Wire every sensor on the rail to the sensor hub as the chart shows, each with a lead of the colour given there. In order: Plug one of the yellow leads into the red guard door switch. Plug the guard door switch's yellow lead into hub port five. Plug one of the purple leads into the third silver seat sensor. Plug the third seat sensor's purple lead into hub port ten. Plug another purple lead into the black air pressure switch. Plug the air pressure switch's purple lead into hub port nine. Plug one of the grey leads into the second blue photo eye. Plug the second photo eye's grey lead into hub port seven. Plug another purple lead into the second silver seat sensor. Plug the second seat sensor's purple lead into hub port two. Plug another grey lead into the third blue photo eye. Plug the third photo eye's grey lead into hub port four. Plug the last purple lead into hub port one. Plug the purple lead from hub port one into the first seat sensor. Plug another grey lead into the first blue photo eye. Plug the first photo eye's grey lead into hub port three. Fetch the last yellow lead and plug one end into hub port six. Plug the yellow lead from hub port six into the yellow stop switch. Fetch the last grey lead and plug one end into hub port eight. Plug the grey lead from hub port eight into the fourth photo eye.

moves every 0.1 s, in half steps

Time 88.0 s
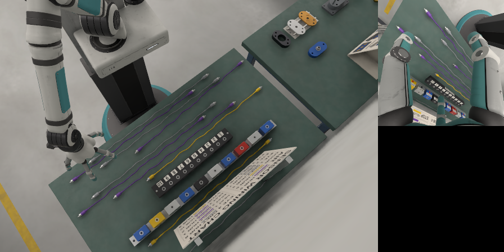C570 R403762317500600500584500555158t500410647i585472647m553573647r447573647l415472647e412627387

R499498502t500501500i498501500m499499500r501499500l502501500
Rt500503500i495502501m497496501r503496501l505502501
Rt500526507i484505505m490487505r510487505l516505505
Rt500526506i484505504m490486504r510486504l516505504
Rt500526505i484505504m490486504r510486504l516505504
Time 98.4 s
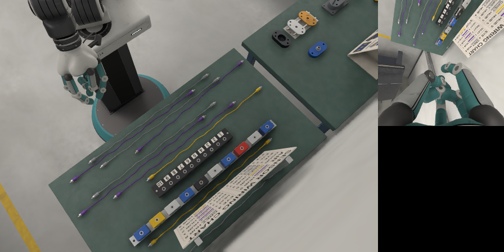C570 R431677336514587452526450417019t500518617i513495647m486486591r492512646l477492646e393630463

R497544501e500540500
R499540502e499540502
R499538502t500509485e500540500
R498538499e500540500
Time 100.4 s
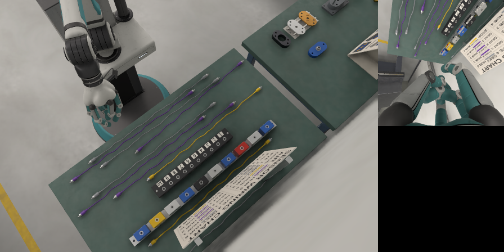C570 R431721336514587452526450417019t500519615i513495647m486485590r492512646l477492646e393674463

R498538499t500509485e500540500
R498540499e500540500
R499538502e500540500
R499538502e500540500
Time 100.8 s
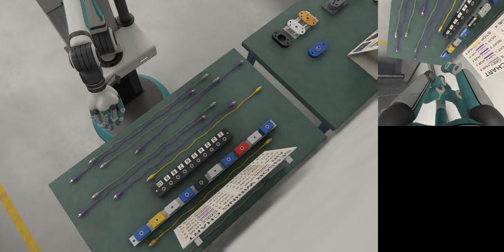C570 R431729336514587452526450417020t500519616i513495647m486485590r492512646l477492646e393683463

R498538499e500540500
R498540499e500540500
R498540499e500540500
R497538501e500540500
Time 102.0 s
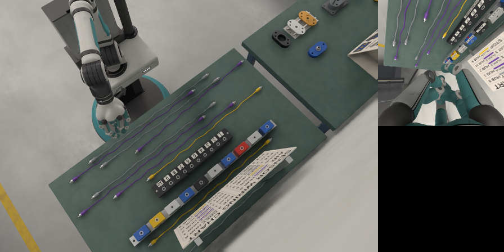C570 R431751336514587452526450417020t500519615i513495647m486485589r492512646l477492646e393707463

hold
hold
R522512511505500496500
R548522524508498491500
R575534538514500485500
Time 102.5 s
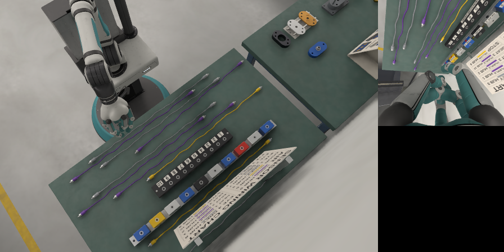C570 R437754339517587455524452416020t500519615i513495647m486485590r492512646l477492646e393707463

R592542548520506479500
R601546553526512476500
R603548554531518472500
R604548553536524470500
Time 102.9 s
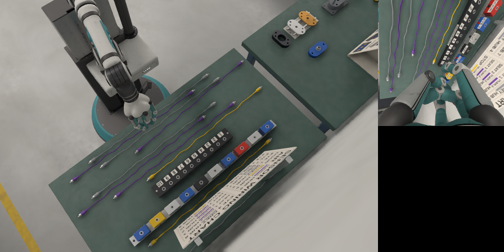C570 R458764350529590469509465407020t500519616i513495647m485485589r492512646l477492646e392707460

R604546553540530473500
R598544550543532475500
R593540547544534477500
R590536545545536480500
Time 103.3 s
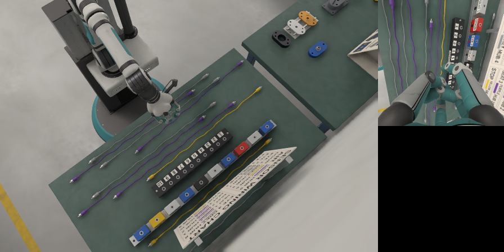C570 R481774362540591488481495402020t500519615i513495647m486485590r492512646l477492646e396706452

R588534543545536483500
R588530543546536486500
R588526543545536487500
R588524543546536490500
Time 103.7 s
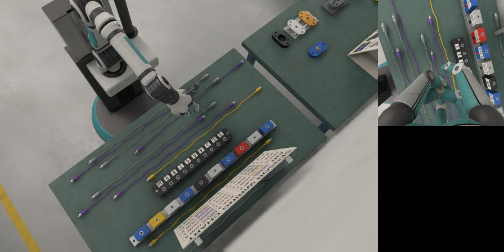C570 R501781372549587506457530415020t500519616i513495647m485485589r492512646l477492646e404707443

R590520545546536493500
R593518544548536494500
R596516546549534497500
R601518549549534499500
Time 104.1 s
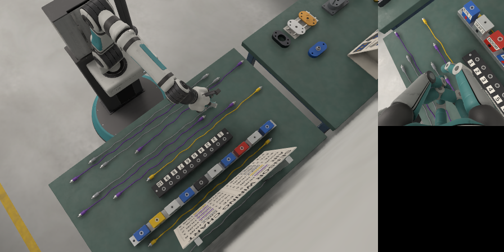C570 R519784381554582520441554440020t500519615i513495647m485485589r492512646l477492646e414710435

R605520551549532499500
R606526552549530504500
R606536552547528507500
R600552548543524510500
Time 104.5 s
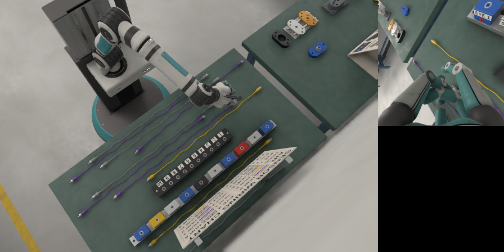C570 R546791394558573537427567483020t500519615i513495647m485485589r492512646l477492646e430716428

R588564543540520510500
R573568534532516510500
R555562526523512509500
R534546518513506505500
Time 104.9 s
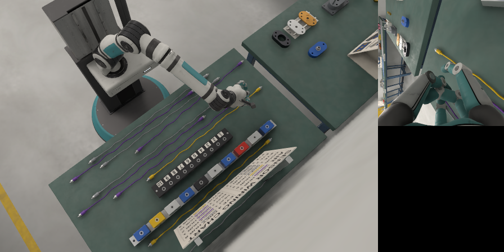C570 R561804402557568546422562506020t500519614i513495647m485485589r492512646l477492646e445727422

R520530510506502501500
R509514505
R502506501
hold
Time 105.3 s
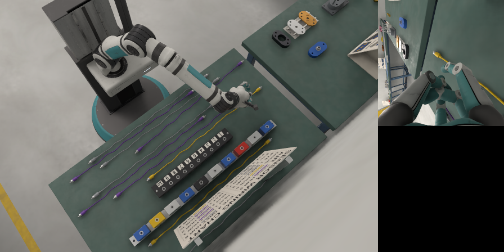C570 R566810404556567548421560510020t500520615i513495647m485485589r492512646l477492646e448730421

hold
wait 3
R496496502
R496494502
hold
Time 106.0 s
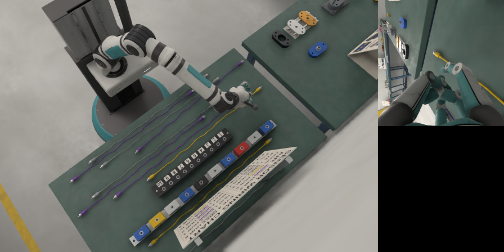C570 R566810404557567548421560510020t500520614i513495647m485485589r492512646l477492646e448729421

hold
hold
R512506512
R528516524
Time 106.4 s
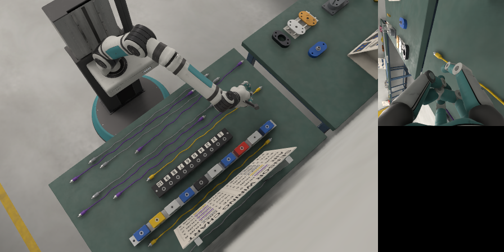C570 R568811406557567548421560510020t500520615i513495647m485485588r492512646l477492646e449730422

R541526536499498497500
R548530540
R541536536500500500500
R528536524
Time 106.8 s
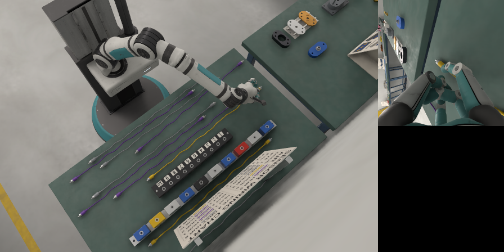C570 R578819414556567549421560509020t500520614i513495647m485485589r492512646l477492646e456736423

R512532512
R501526503
R496512500
R496502500
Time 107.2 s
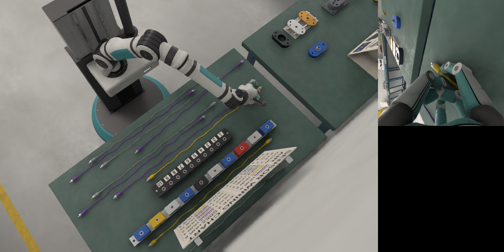C570 R579823415557567548421561509020t500520615i512494647m485485588r491510646l477492646e459738423

Ri502502500r501501501
Ri503503500r501502502
Ri492506496r506495499
Ri487506491r510490491
Ri487506491
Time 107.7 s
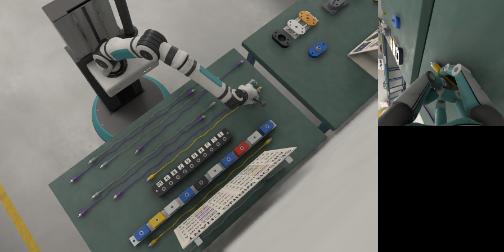C570 R578823415557567548421560509017t500520614i508498644m485485589r494507645l477492646e459739423

Ri487504491r508492492
Ri487505491
hold
hold
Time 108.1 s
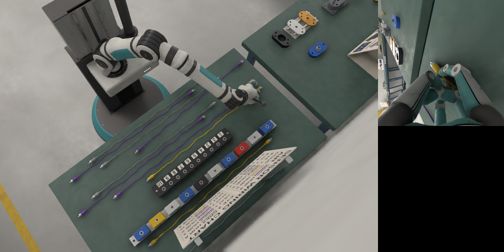C570 R578823415557567548421560509018t500520615i507497643m485485588r492506644l477492646e459739423

hold
hold
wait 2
R496472495495498497500
R494444487488494493500
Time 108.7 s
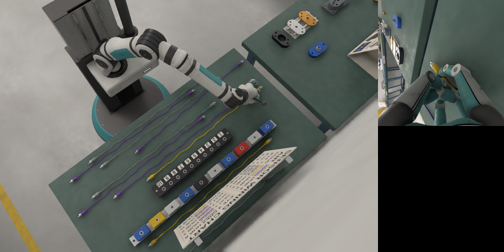C570 R578820414557567547422562506018t500520614i507497643m485485588r492506644l477492646e458738423

R489422475475488487500
R484416465462482482500
R481424454453480481500
R478440447451478485500
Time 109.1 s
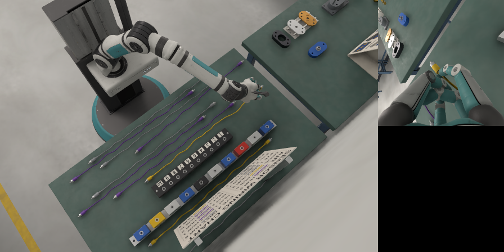C570 R575804405560572534431569477018t500520615i507497643m485485588r492506644l477492646e450730425

R480454444450478486500
R481462442450476491500
R479470441450476494500
R479476441449476495500
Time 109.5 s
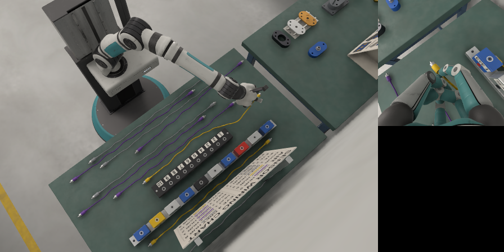C570 R571797391561578517443557441018t500520614i507497643m485485588r492506644l477492646e445725426

R478478443449474495500
R478480443450474498500
R478482443451474501500
R480482444451474503500
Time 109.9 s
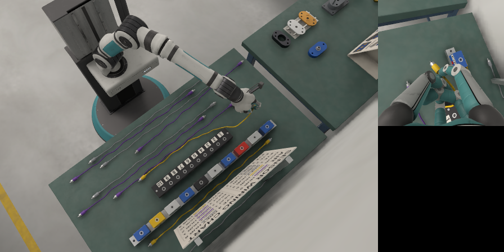C570 R567793378560580499459530414018t500520614i507497643m485485588r492506644l477492646e442723426

R481482442450474505500
R480480439450474505500
R479480438452472506500
R477480437453472509500
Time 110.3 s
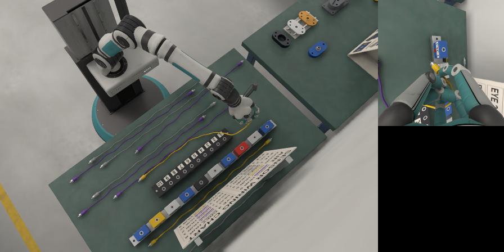C570 R564790366558580484476498403018t500520613i506497643m485485588r492506644l477492646e440722426

R476478432452474511500
R475478425451476512500
R473482416451478515500
R474490412456480515500
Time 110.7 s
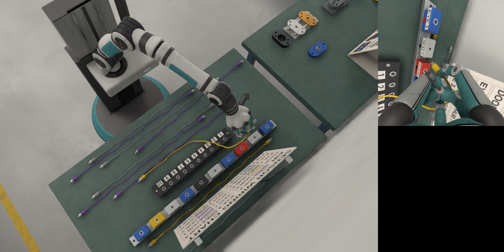C570 R558786346555576464499458409018t500520614i506497643m485485588r492506644l477492646e439722424

R475512425467484515500
R482532445478490513500
R490538471489496507500
R493532491
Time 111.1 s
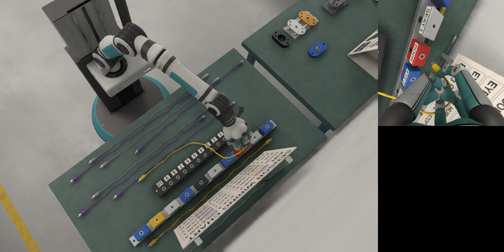C570 R555792335552574458509446416018t500520613i506497643m485485588r492506644l477492646e441725420

R496518500
R497504501
hold
hold
R496502507496500502500
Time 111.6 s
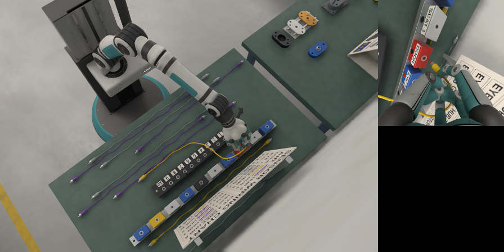C570 R555794335552574457509446416018t500520614i506497643m485485588r492506644l477492646e441725420

R494508510493500503500
R496508511492500505500
R495508509492500505500
R494508510492500505500
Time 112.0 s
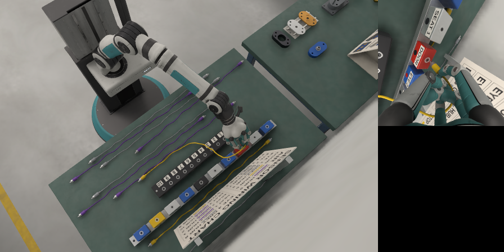C570 R555796337549574454511442419018t500520614i506497643m485485588r492506644l477492646e441725421

R494506510494500506500
R496504507
R497504501
R496504500
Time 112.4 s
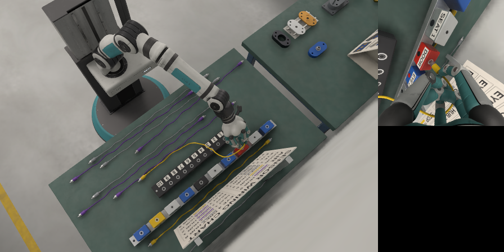C570 R554798339547574452513440421018t500520614i506497643m485485588r492506644l477492646e442725422

R496504500
R497506501
R497510501
R496512502
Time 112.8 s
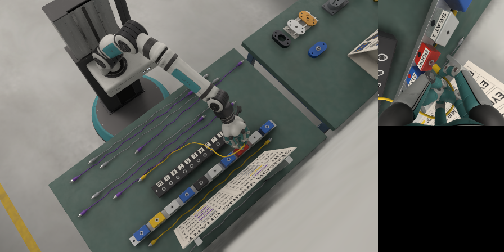C570 R554799339547573451513440421018t500520614i507498643m485485587r493507644l477492646e442725422

R495514501
R495516501
R495518501
R495520501
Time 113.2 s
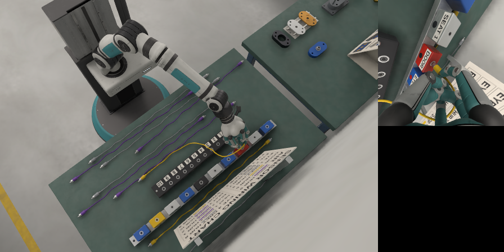C570 R554800339548573451512439421019t500520614i508501643m485485588r493509645l477492646e442724422

R495522501
R496526500i487500491r508489492
R496528500i486499492
R495524501
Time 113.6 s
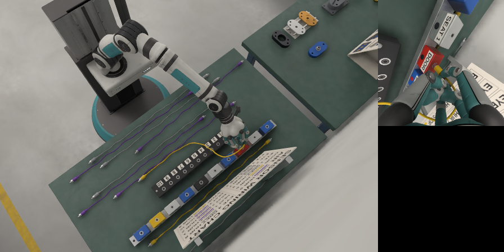C570 R554802340548573451512439422020t500520614i509502642m485484587r493509645l477492646e442724422

R493526500
R493530500
R493534500
R496532500502502504500
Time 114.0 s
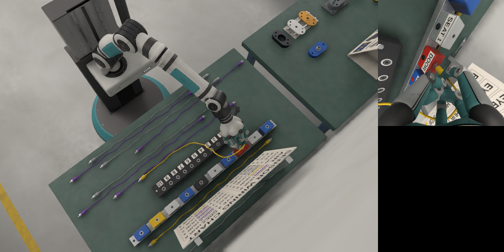C570 R553802340549572451512439422021t500520613i510504643m485485588r495513646l477492646e441724422

R497530498
hold
R498524496
R502510492
